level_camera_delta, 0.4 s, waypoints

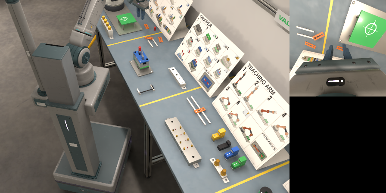R -26 1037 1676, 0 100 1, -69 0 72, 31. Base. Camera 1160, 0 74 67, 100 0 0

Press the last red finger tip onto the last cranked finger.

R593547519500511500500 B500500500
